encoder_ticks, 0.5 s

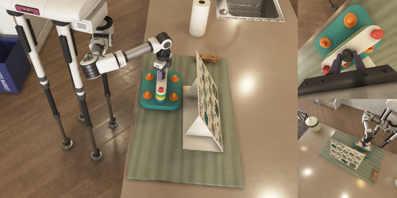R joints 78 104 -73 117 -70 99 54, 630 -116 139, 1 -1 -100, 20 98 0, 35. Torso joints 638. Base. Camera 907 -1192 1226, -20 62 -76, 95 32 1
2933,3232,1223,3377,1253,3170,2662,35,638,0,0,2048

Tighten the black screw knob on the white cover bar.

2931,3227,1227,3376,1252,3176,2663,54,637,0,0,2048
